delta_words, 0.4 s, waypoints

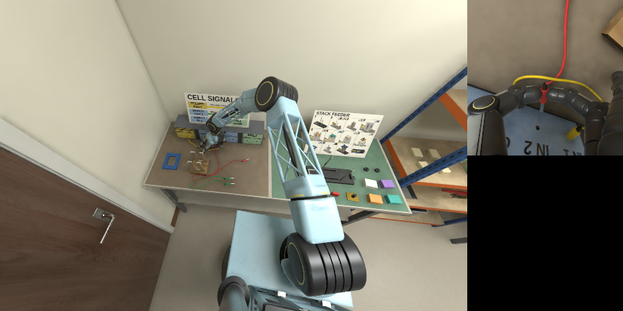R -132 990 725, -9 99 10, -93 -5 -37, 5, tips 0 -17 157, 30 112 167, 0 12 159, -30 111 168. Camera 1009, 0 84 55, 100 0 0

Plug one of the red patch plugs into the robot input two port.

R left 1 up 32 near 1 tipaway 0 close 5t500518489i500487508m500472481r500492505
